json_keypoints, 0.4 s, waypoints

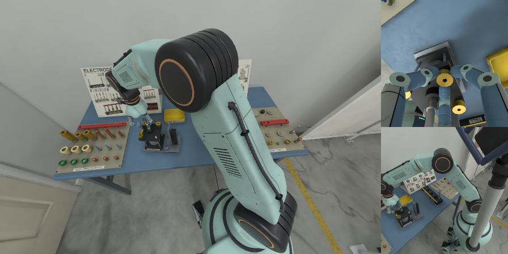R 492 236 1010, 0 0 -100, 22 -98 0, 22, tips 0 -19 147, 18 9 147, -16 10 146. Base. Head -24 54. Camera 39 180 1520, 53 -24 -81, -41 -91 0
{"arm": {"points": [491.5, 236.6, 1130.4, 486.9, 256.8, 1010.4, 496.1, 215.4, 1010.5], "thumb": [0.0, -18.6, 146.9], "index": [17.7, 8.8, 146.9], "middle": [-16.5, 9.9, 146.5]}, "base": [0.0, 0.0, 0.000], "head": [-0.419, 0.948]}

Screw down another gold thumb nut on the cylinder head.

{"arm": {"points": [491.7, 236.9, 1130.2, 485.6, 263.7, 1010.0, 497.7, 209.1, 1010.3], "thumb": [0.0, -26.5, 146.8], "index": [22.7, 12.3, 146.8], "middle": [-22.5, 13.9, 146.5]}, "base": [0.1, 0.1, 0.000]}
